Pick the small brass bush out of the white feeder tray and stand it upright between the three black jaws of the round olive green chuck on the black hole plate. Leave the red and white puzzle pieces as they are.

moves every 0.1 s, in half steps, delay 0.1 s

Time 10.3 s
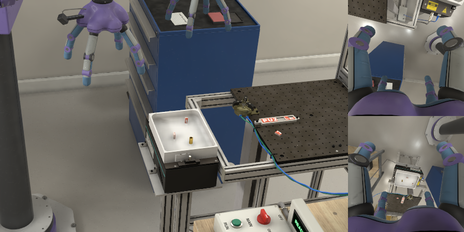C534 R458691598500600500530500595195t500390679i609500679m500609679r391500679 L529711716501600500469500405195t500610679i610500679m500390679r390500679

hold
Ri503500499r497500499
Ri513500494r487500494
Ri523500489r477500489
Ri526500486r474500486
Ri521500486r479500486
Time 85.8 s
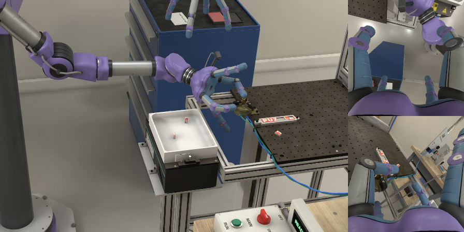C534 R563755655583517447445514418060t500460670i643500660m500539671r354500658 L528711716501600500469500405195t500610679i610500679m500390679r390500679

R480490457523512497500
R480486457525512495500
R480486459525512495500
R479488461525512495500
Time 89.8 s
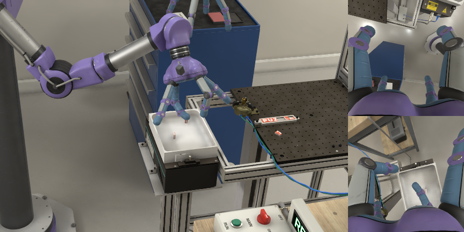C534 R525741611528583451442555560060t500460671i643500660m500539671r354500657 L529711716501600500469500405195t500610679i610500679m500390679r390500679

done
